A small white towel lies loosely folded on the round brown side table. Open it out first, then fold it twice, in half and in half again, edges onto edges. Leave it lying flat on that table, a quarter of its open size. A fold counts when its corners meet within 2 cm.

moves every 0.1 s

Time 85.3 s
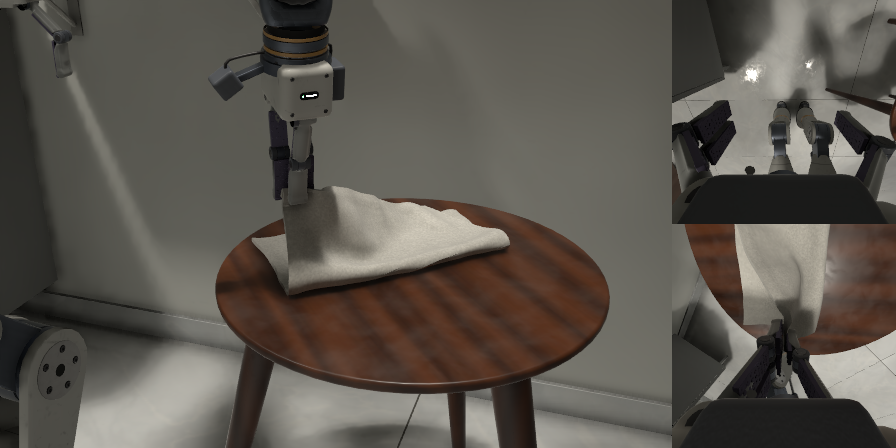C524 R490573437494599515535516408004e481464470 L395556499500600500594500467120e336472520

R519494451509500504500
R520503450509500503500
R519511452508500503500
R516520455508500503500
R513526462508500503500
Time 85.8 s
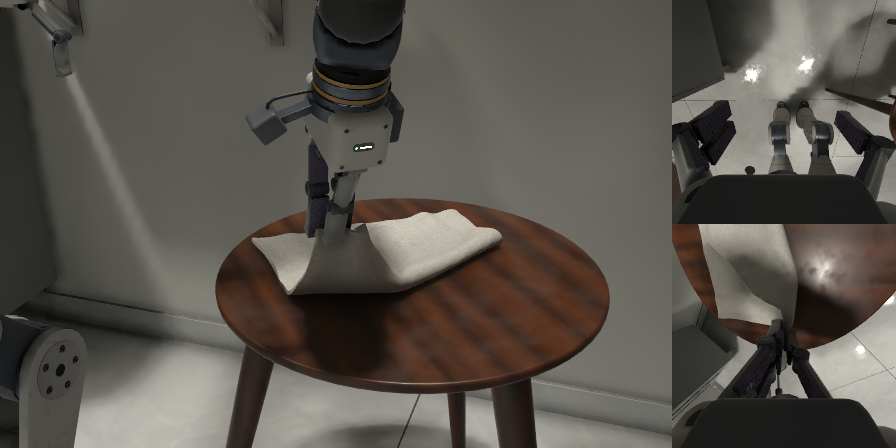C524 R500576413487594531534533412004e506476444 L395556499500600500594500467120e336472520

R511530472508500502500
R508531480507500502500
R505528488507501502500
R503524493506501502514
R501513497
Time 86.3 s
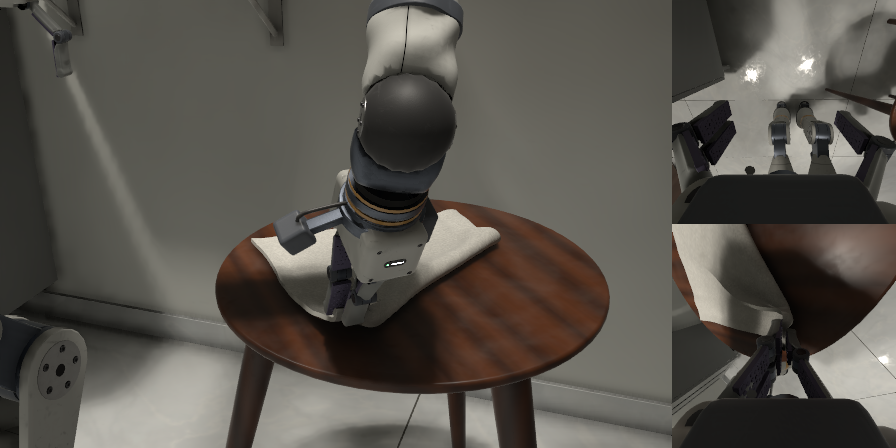C524 R503591403483588544531547418004e513488421 L395556499500600500594500467120e336472520

R500504499501500500500
hold
hold
hold
R501500500500500500518
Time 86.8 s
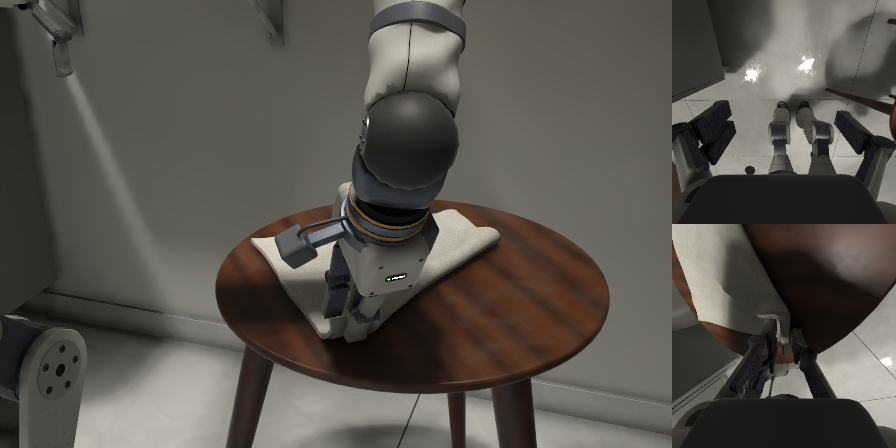C524 R503592403482588545531548418018e513489419 L395556499500600500594500467120e337472520

R501497498
R501494497500500500516
R501493496
R502495496
hold
